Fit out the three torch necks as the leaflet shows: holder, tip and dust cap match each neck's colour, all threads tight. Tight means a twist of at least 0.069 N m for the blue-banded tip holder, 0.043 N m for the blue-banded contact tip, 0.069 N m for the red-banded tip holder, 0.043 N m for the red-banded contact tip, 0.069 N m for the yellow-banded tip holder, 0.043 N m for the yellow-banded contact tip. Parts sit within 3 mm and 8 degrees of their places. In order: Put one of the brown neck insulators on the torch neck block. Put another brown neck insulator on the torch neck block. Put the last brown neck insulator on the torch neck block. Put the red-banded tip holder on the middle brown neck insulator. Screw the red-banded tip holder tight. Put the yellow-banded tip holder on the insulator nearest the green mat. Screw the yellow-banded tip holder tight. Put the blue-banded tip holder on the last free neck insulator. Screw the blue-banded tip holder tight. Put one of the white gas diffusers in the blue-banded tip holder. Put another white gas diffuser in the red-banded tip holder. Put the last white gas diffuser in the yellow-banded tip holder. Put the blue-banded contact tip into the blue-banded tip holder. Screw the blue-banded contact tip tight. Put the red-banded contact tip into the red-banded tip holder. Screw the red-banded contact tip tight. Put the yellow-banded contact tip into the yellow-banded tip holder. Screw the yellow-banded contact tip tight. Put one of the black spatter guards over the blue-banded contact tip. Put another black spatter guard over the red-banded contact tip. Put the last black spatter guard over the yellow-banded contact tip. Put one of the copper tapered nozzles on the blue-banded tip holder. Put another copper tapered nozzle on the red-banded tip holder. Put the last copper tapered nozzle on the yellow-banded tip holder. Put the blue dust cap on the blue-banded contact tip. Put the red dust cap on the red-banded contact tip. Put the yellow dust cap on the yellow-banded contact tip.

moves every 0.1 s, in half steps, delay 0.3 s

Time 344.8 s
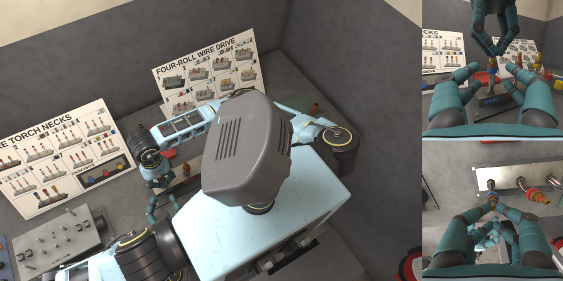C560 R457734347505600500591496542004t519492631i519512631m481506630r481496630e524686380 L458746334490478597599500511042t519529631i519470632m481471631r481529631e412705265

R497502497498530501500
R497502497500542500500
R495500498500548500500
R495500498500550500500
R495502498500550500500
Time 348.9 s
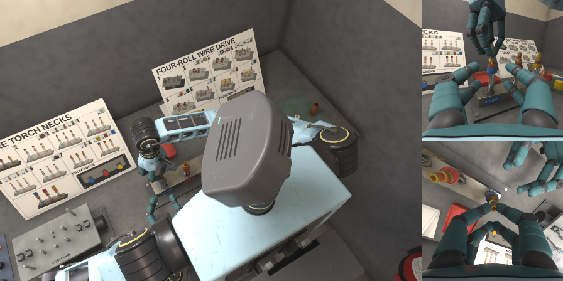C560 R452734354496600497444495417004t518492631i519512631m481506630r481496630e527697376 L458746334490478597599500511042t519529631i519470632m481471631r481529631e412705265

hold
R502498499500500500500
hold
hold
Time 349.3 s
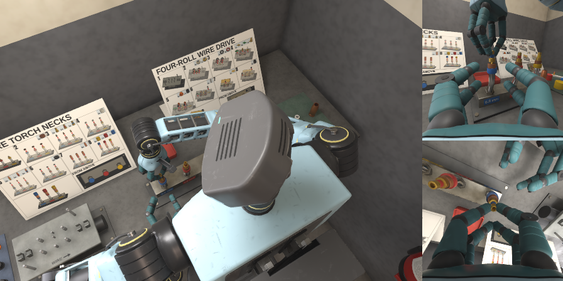C560 R453734354496600498439495421004t518492631i519512631m481506630r481496630e527697376 L458746334490478597599500511042t519529631i519470632m481471631r481529631e412705265

hold
Rt500510496i500482492m500486493r500514493
Rt500504498i500492497m500494497r500506497
Rt500499500i500501500m500501500r500499500
Rt500497500i500503500m500503500r500497500
Rt500496500i500505500m500504500r500495500
Rt500488500i500512500m500512500r500486500
Ri500510500
Rt500492500i500504500m500510501r500489501
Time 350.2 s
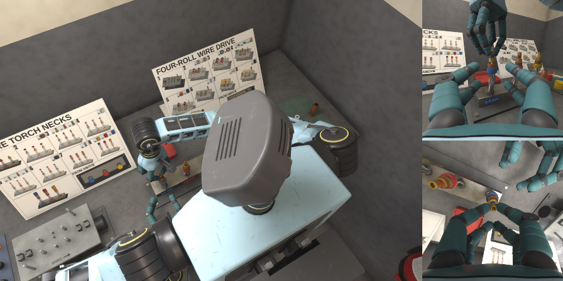C560 R452734354496600498439496421012t518488631i519516631m481510631r481492630e527697376 L458746334490478597599500511042t519529631i519470632m481471631r481529631e412705265

Rt500498500
Rm500503500
hold
Rr500499500
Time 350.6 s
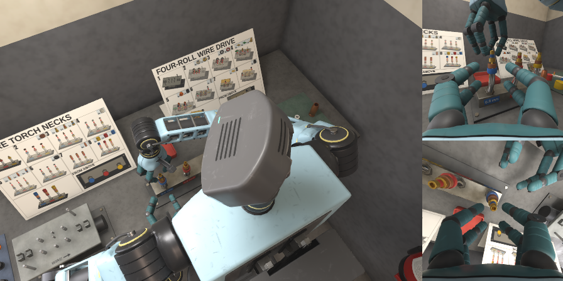C560 R453734354495600498439495421027t518478631i519522631m481521631r481479631e527697376 L458746334490478597599500511042t519529631i519470632m481471631r481529631e412705265

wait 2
R501502497500482500500
R500502496500462500500
R496504491502434499500e491472510
R496502486503412501500e489462514
R495502485503396501500
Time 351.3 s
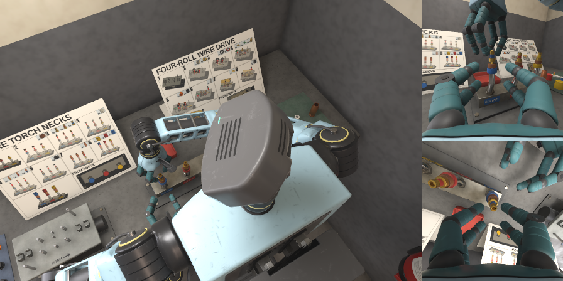C560 R452735354496600497449495414026t518479631i519521631m481522631r481479631e527696376 L458746334490478597599500511042t519529631i519470632m481471631r481529631e412705265

R499502483500390500500
R501502482500390500500
R505502481500388500500
R506500480502388499500
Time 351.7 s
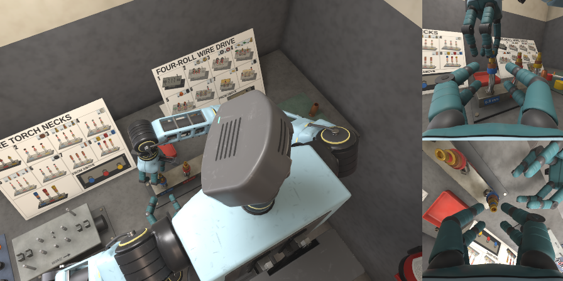C560 R451735352497600497495497400026t518479631i519521631m481522631r481479631e525691378 L458746334490478597599500511042t519529631i519470632m481471631r481529631e412705265

R509500481502388499500
R512500482503388501500
R515502485501388502500
R517502488501388502500
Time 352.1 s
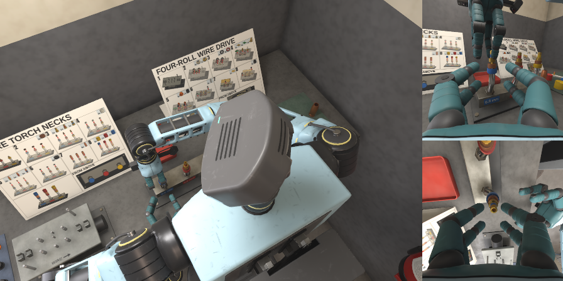C560 R452736348501600497560497420026t518479631i519521631m481522631r481479631e523687378 L458746334490478597599500511042t519529631i519470632m481471631r481529631e412705265

R517502490500388500500
R520502491502388499500e502492505
R522502495503390501500
R523502497501390502500
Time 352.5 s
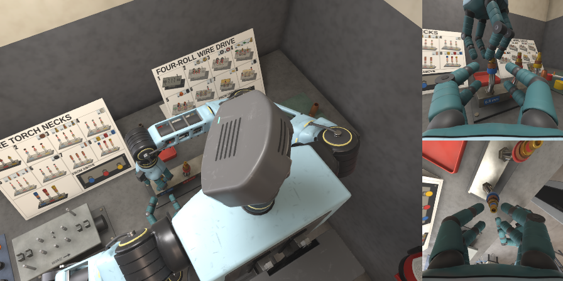C560 R454736347501600498593498463026t518479631i519521631m481522631r481479631e523685379 L458746334490478597599500511042t519529631i519470632m481471631r481529631e412705265

R522502499501388502500
R521502504500388500500
R518500507500388500500
R519502509500388500500
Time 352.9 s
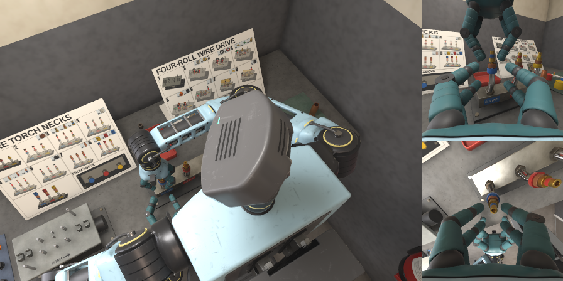C560 R456737346502600500597499524026t518479631i519521631m481522631r481479631e524684381 L458746334490478597599500511042t519529631i519470632m481471631r481529631e412705265

R516502512500388500500
R515502513500388500500
R514504516501388502500
R510502517498388501500
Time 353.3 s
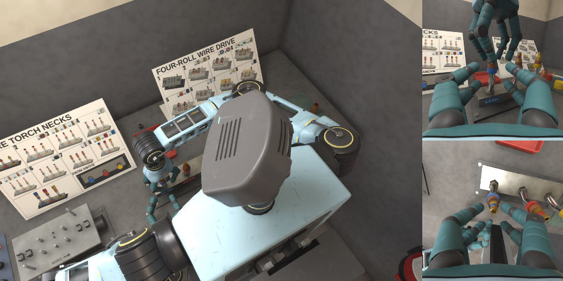C560 R459737347501600501564499577026t518479631i519521631m481522631r481479631e526681383 L458746334490478597599500511042t519529631i519470632m481471631r481529631e412705265

R507504516498388501500
R505502517498388501500e508494509
R501502517498388501500e508496508
R498502516500388500500
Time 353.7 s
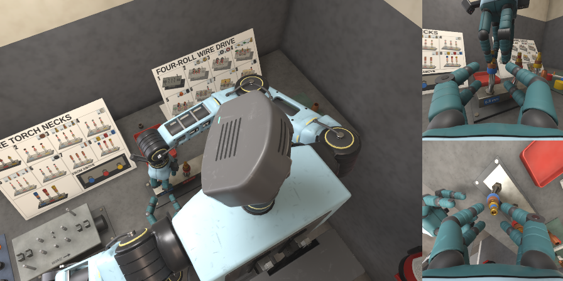C560 R461738350500600501507499600026t518479631i519521631m481522631r481479631e528679386 L458746334490478597599500511042t519529631i519470632m481471631r481529631e412705265

R494502516500388500500
R491502515500388500500
R490502513500388500500
R490502511500388500500
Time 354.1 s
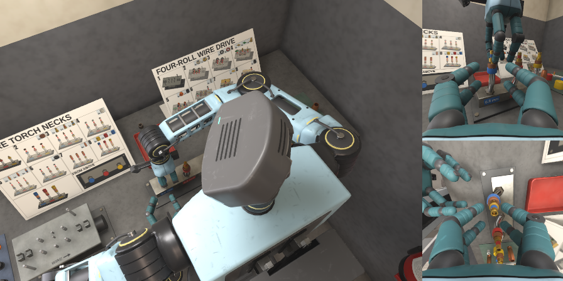C560 R460738353500600500441500581026t518479631i519521631m481522631r481479631e528677387 L458746334490478597599500511042t519529631i519470632m481471631r481529631e411705265

R489502509500392500500
R490500507498406501500
R493500503500426500500
R496500502500452500500
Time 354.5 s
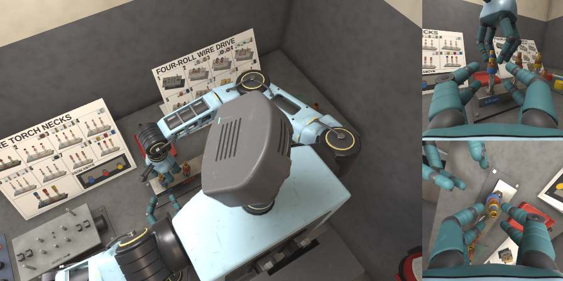C560 R458739355500600500408500539026t518479631i519521631m481522631r481479631e528676386 L458746334490478597599500511042t519529631i519470632m481471631r481529631e411705265

hold
hold
hold
hold
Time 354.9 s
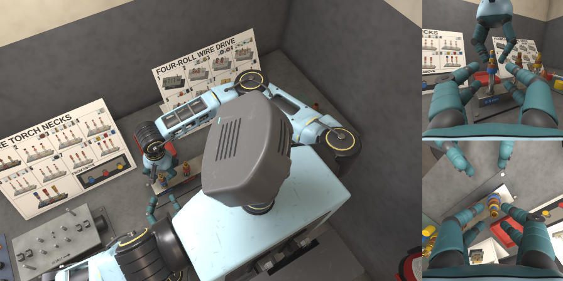C560 R457739355500600500400500505026t518479631i519521631m481522631r481479631e527675386 L458746334490478597599500511042t519529631i519470632m481471631r481529631e411705265

R503498501
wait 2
R503498501
Rt500505500i500495500m500495500r500505500
hold
Rt500505500i500495500r500505500
Rt500505500i500495500m500495500r500505500
Rt500505500i500495500m500496500r500505500
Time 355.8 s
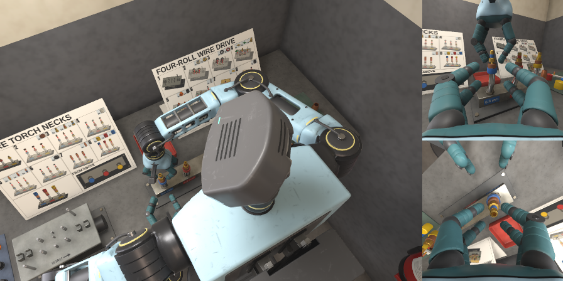C560 R457739356500600500400500505022t518481631i519520631m481520631r481480631e527675386 L458746334490478597599500511042t519529631i519470632m481471631r481529631e411705265

Rt500505500i500499500m500496500r500505500
Rt500501500i500500499m500495500r500505500
Rr500505500
Rm500496500r500505500
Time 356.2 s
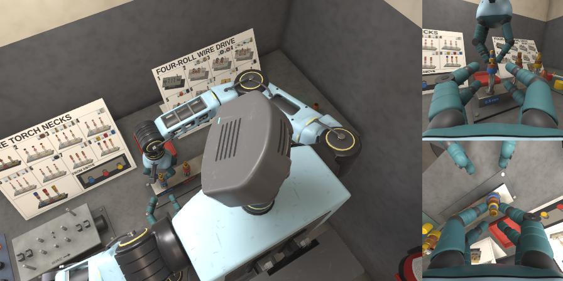C560 R457739356500600500400500505014t518486631i519516632m481515631r481486631e527675386 L458746334490478597599500511042t519529631i519470632m481471631r481529631e411705265

Rm500495501r500505500
Rm500495500r500505500
Rm500495500
Rt500506498i500493498m500494497r500506497
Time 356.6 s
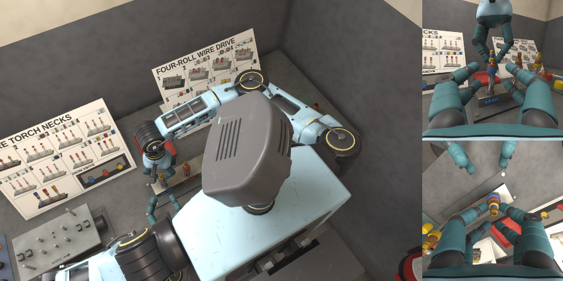C560 R457739356500600500400500505015t518486632i519517631m481510631r481492631e527675386 L458746334490478597599500511042t519529631i519470632m481471631r481529631e411705265

Rt500513494i500481492m500483490r500517490
Rt500520490i500471485m500473482r500527482
Rt500521489i500470483m500472481r500528480
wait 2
Rt500517492i500473487m500476485r500524484
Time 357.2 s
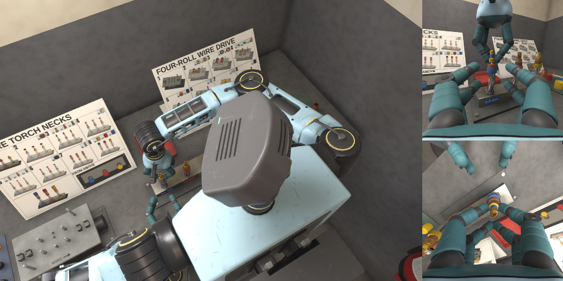C560 R457739356500600500400500505010t518489630i519515630m481506630r481496630e527675386 L458746334490478597599500511042t519529631i519470632m481471631r481529631e411705265

R504498498500504500500t500511495i500482492m500484491r500516491
R505498498500524500500t500508497i500486495m500488494r500512494
R509498496500548500500
R513498494500568500500
R515498494498576501500
R514500492498578501500t501510496i500485494m500486493r500514493
R514498492500580500500t501512495i500482492m500483491r500517491
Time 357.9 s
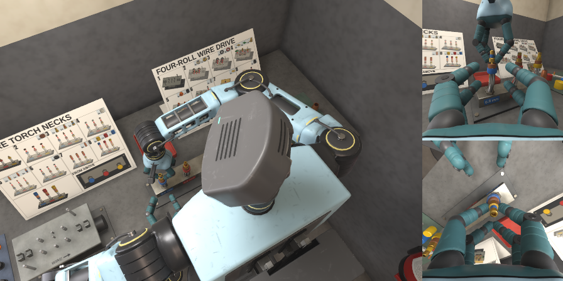C560 R458739355500600500403500525011t518488631i519515631m481506630r481495630e527675386 L458746334490478597599500511042t519529631i519470632m481471631r481529631e411705265

R513498490500580500500t501514494i500479490m500481489r500520488
R512498488500580500500t500516493i500476488m500478487r500523486e504514500
R510498487500578500500t500518491i500473486m500475484r500525484
R508498488500578500500t500519490i500470484m500473482r500527481
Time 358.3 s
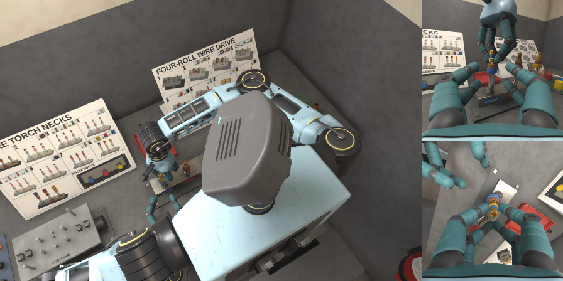C560 R459739355500600500420500560011t519488631i519515631m481506630r481495630e528676387 L458746334490478597599500511042t519529631i519470632m481471631r481529631e411705265

R506498489500578500500t500520490i500470483r500528481
R505498487500580500500
R503498488498580501500
R503498488501580502500
